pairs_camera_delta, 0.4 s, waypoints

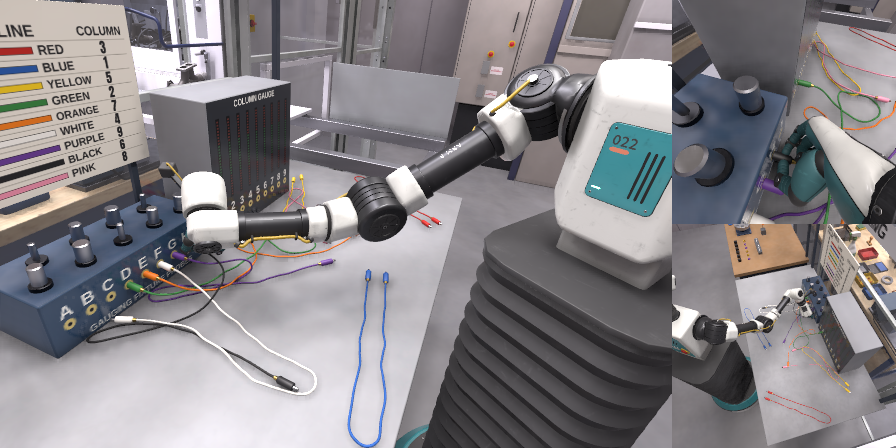R -313 61 823, -59 71 39, 37 -20 91, 1, tips 17 35 106, 18 57 108, 7 45 63, -10 43 56, -22 42 51. Base. Camera 515, 8 -87 -48

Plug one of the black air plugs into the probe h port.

position x=+1 y=-3 z=+0 rotation rx=+0.1 ry=-0.2 rz=+0.2 grip=+5 thumb thumb_x=+0 thumb_y=-5 thumb_z=+1 index index_x=-1 index_y=+4 index_z=+0 middle middle_x=+0 middle_y=-1 middle_z=+0 ring ring_x=+0 ring_y=+0 ring_z=+0 little little_x=+0 little_y=+0 little_z=+0 | base forward=+0 left=+0 turn_left=+0.0
